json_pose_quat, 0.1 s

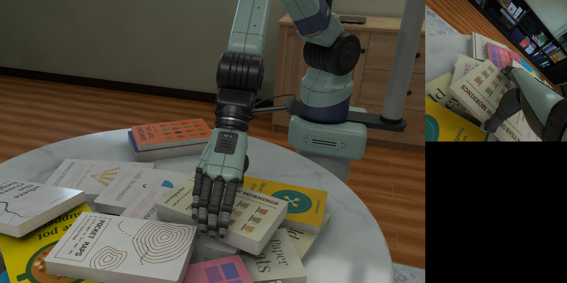R 122 628 86, 0 0 -100, -6 100 0, 96, tips 15 -22 117, 21 120 115, 4 115 121, -13 112 118, -28 109 99. Camera -39 1197 505, 29 -85 -44, -94 -33 1
{"arm": {"position": [0.122, 0.628, 0.086], "rotation": [0.001, 0.028, -1.000, 0.002], "gripper": 0.096, "thumb": [0.015, -0.022, 0.117], "index": [0.021, 0.120, 0.115], "middle": [0.004, 0.115, 0.121], "ring": [-0.013, 0.112, 0.118], "little": [-0.028, 0.109, 0.099]}}

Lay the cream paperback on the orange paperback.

{"arm": {"position": [0.122, 0.623, 0.098], "rotation": [0.000, 0.028, -1.000, 0.002], "thumb": [0.013, 0.005, 0.125], "index": [0.020, 0.104, 0.121], "middle": [0.004, 0.101, 0.123], "ring": [-0.013, 0.109, 0.119]}}
